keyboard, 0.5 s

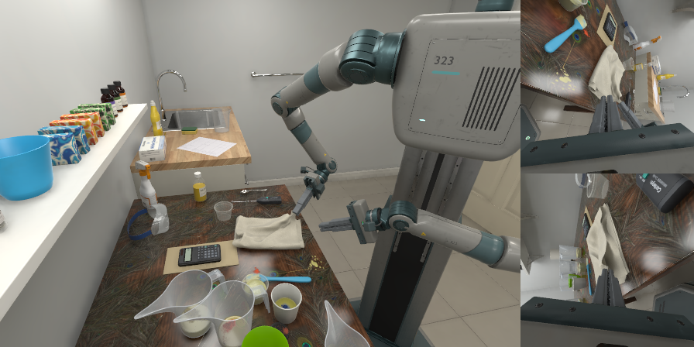R 147 653 907, -58 47 -67, 33 88 34, 2. L 220 600 744, -70 53 48, -36 -84 41, 3. Camera 1508, 0 46 89, 100 0 0

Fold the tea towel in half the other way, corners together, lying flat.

R> x2 L> a74 f50 w43 i1 q1 l1 x3
